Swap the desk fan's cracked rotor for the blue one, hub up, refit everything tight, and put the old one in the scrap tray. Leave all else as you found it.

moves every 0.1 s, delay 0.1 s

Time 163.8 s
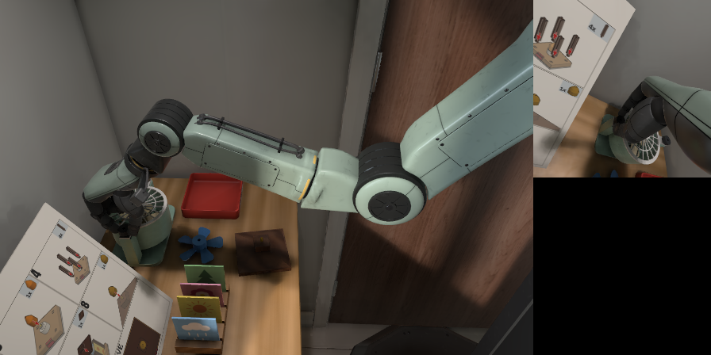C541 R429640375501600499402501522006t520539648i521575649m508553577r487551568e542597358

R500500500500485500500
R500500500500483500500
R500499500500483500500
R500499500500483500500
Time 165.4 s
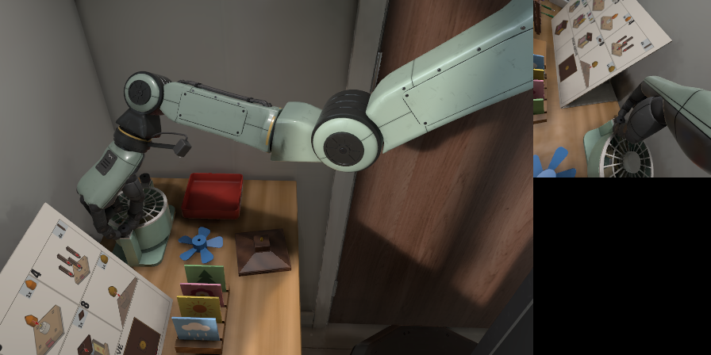C541 R429640376501600501429501430006t520539648i521575649m508554576r487551567e527582372

hold
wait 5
R500498500
R500498499
hold
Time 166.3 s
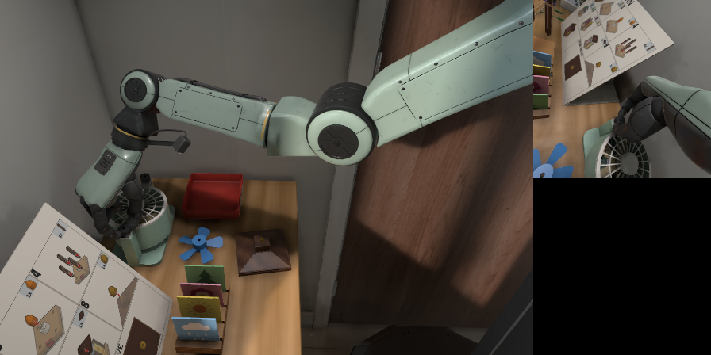C541 R429640376501600501432501427006t520539648i521575649m508554576r487551567e526581372

R500497499
hold
R500500500
hold
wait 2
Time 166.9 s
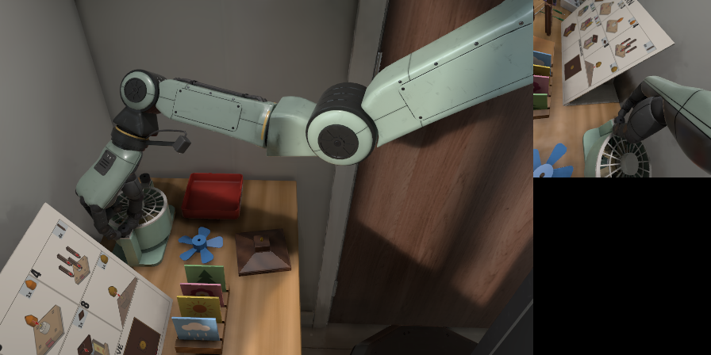C541 R429640376501600501432501427006t520539648i521575649m508554576r487551567e526581372

hold
hold
hold
hold
hold
R500499499
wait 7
R500500500t501506499i501495499
Rt500501500i500499500
Rt500499500i500501500
hold
Rt500499500i500501500
Ri500501500
Rt500499500i500502500
Ri500501500
Ri500499500
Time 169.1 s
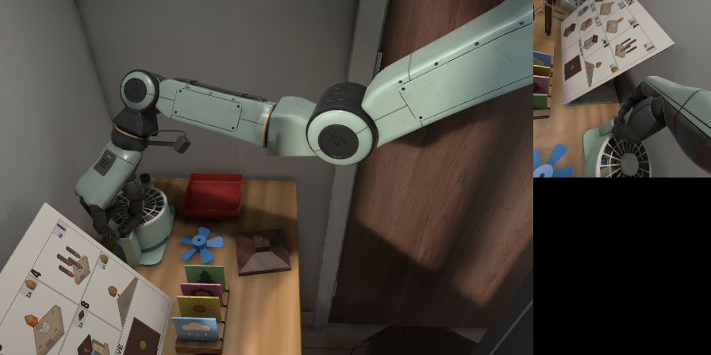C541 R429640376501600501432501426011t520536649i521577650m508554576r487551567e526581372

Rt500498500i500499500m500499503r500499504
Ri500501500m500497505r500497507
Ri499502500m500499508r500497508
Rt500499500m500500505r500499507
Rm500500503r500500505
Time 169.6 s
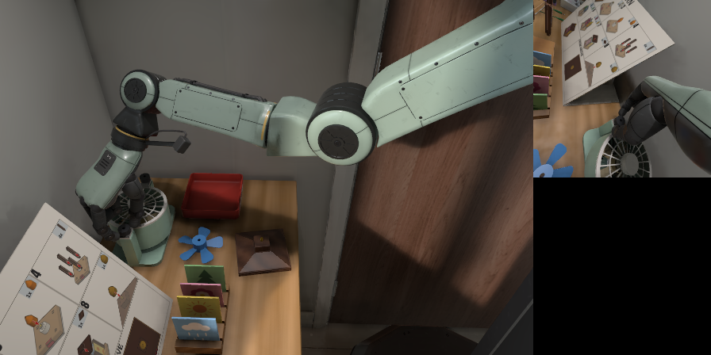C541 R429640376501600501432501426012t519534649i521578650m508552583r487548575e526581372

Rm500500503
R500500500500502500500r500500502
R500500500500508500500m500500503
R500500500500513500500m500500503
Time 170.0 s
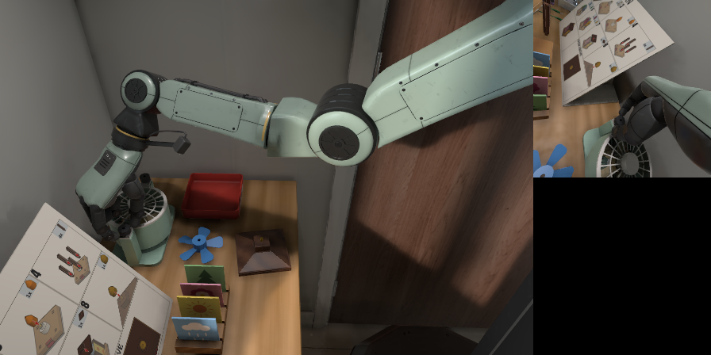C541 R429640376501600500430501429012t519534649i520579650m508552586r487548579e527581372

R500499499500515500500
R500499499500515500500m500501502
R500501500500515500500
R500501500500515500500
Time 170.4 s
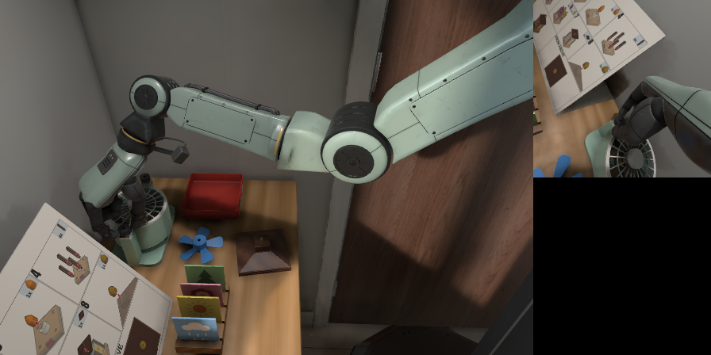C541 R429640376502600500416501446012t519534649i520579650m508552589r487548580e532587369

R500500500501517500500
R500500500501520501500
R500500499500521501500
R500500499500521500500
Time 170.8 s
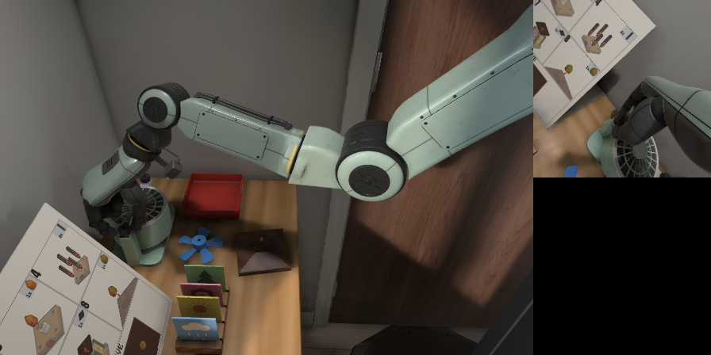C541 R429640375501600500404501472013t519534649i520579650m508552589r487548580e537592365

R500500500501519500500
R500500500500517500500
R500500500500517500500
R500500500501517500500
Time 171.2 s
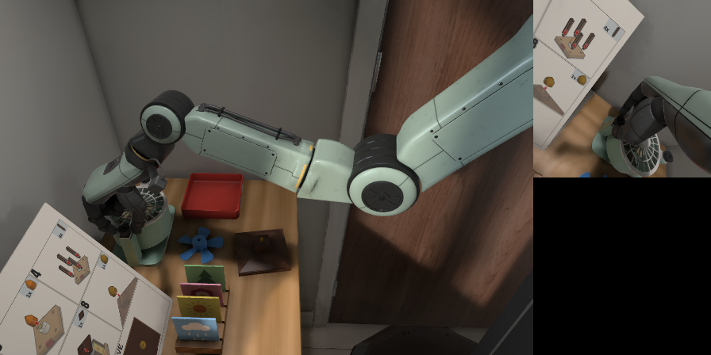C541 R429640375501600499400501501013t519534649i520579650m508552589r487548580e541596361

R500500499501516500500
R500500500500516500500
R500500500500517500500
R500500500501517500500
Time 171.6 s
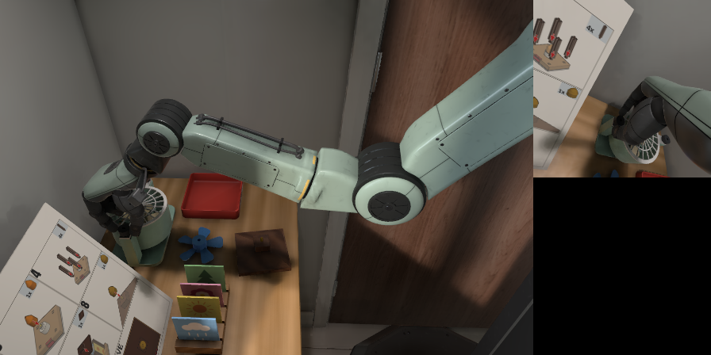C541 R429640375501600498404501527013t519534649i520579650m508552589r487548580e542597357

R500500499501517500500
R500500499500517500500
R500500500500517500500
R500500500500519500500
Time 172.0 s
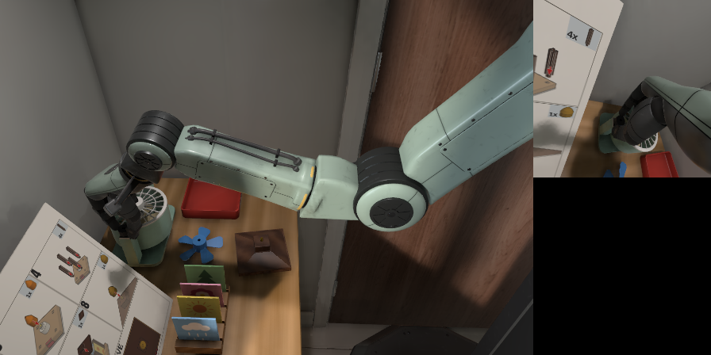C541 R429640375500600498414501552013t519534649i520579650m508552589r487548580e541597354

R500500500501521500500
R499500500501522499500
R499500500500522499500
R500500500500520500500
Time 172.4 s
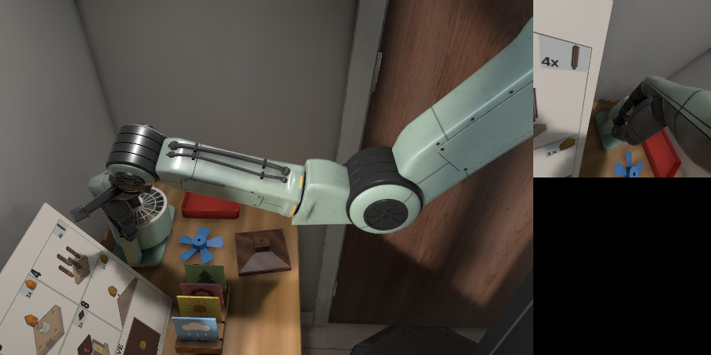C541 R429640375500600498436501576013t519534649i520579650m508552589r487548580e537594351

R500499500500519500500
R500499499500519500500
R500500499501520500500
R500500500501514499500
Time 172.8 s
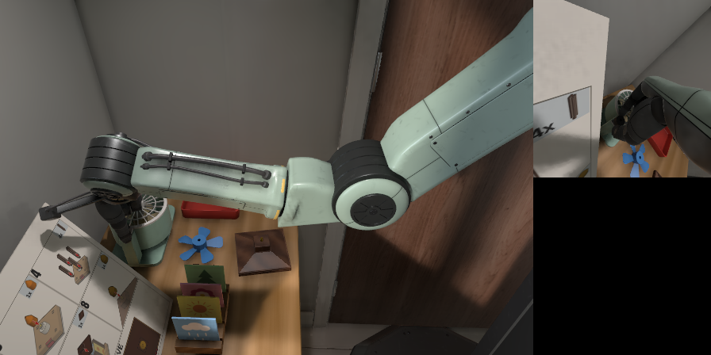C541 R428640375499600498462501592013t519534649i520579650m508552589r487548580e531590348

R500499500500506499500
R500500500
R500500500
hold
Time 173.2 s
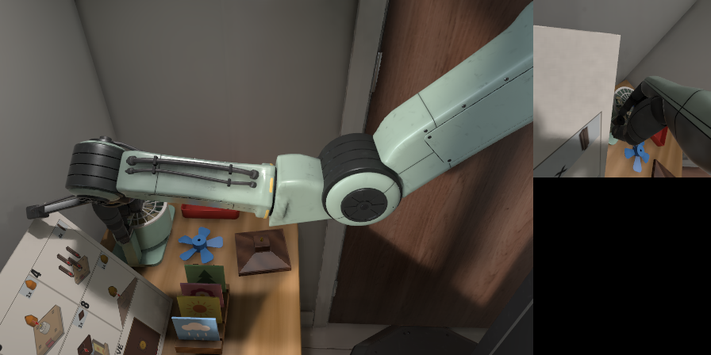C541 R428640374499600499471501596013t519534649i520579650m508552589r487548580e527586347

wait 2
Rt500502500i500499500
Rt500505500i500496500
Rt500505500
Rt500505500i500496500
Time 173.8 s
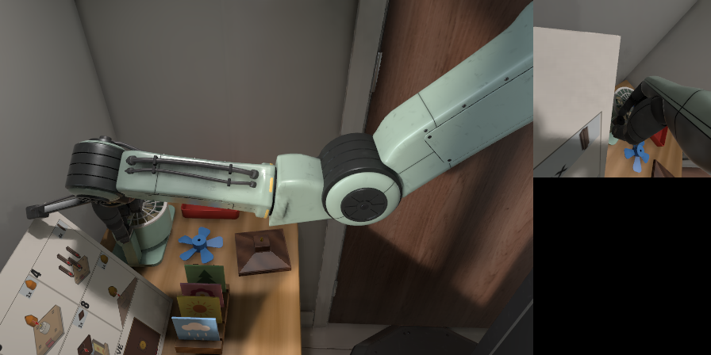C541 R428640374499600499471501596010t519536649i520578650m508552589r487548580e527586347

Rt500502500i500499500
Rt501505498i501495498m500500499r500500499
Rt501509497i501492497m500500496r500500496
Rt501510497i502491498
Ri501491498m500500496r500500496
Rm500500496r500500497
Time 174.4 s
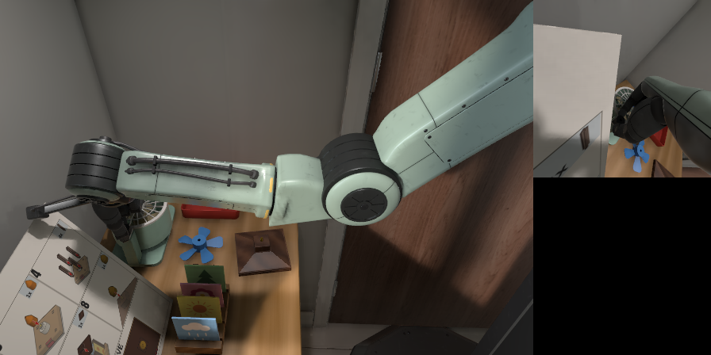C541 R428640374499600499471501596007t520538648i521575649m508552586r487549576e527586347

Rm500500496r500500497
Rm500500496r500501497
hold
Rm500500496r500501497
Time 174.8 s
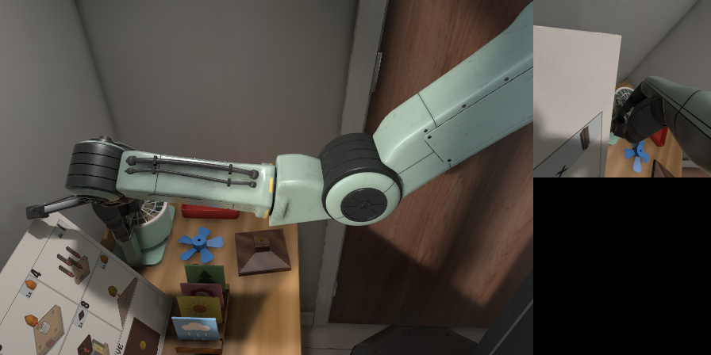C541 R428640374499600499471501596007t520538649i521575650m508552581r487549572e527586347

hold
Rm500501497r500501497
hold
hold
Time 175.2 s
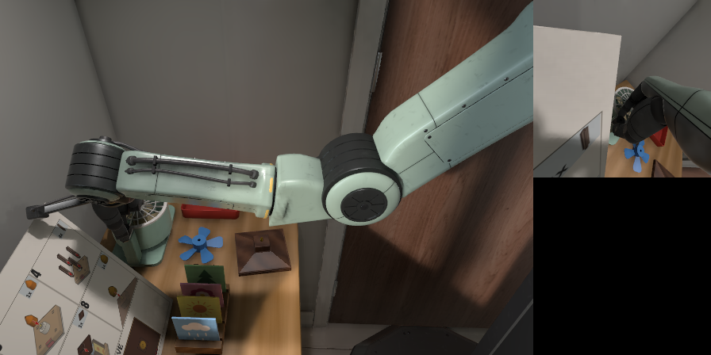C541 R428640374499600499471501596007t520538649i521575650m509553577r487550569e527586347

R500500500500498500500m500501499r500501499
R500500500500490500500
R500500500500483500500
R501500500500480500500
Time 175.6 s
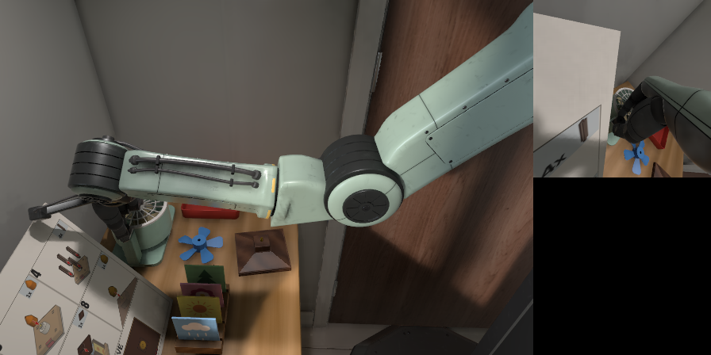C541 R428640374500600499464501593007t520538649i521575650m509554576r487551567e529588348

R501500500500480500500
R500500501500480500500
R500500500500480500500
R501500500499481501500
